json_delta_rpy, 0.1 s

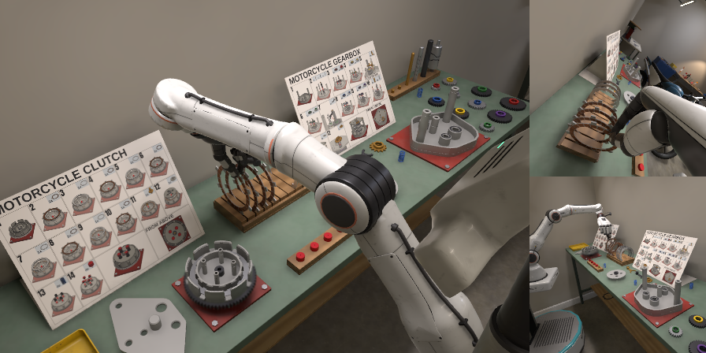R 680 213 1026, 2 -6 -100, 28 -96 7, 0, tips 21 59 176, 23 76 178, 9 62 98, -14 57 88, -30 57 79. Base. Camera -196 434 1727, 74 -25 -63, -33 -95 -1

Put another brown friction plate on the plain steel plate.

{"arm": {"position": {"x": -14.0, "y": 1.3, "z": 11.5}, "rotation": {"roll": 3.6, "pitch": 1.1, "yaw": -0.9}, "middle": {"middle_x": 0.0, "middle_y": 0.4, "middle_z": -2.2}, "ring": {"ring_x": 0.0, "ring_y": 0.0, "ring_z": -1.4}, "little": {"little_x": -1.0, "little_y": 0.3, "little_z": -1.2}}}
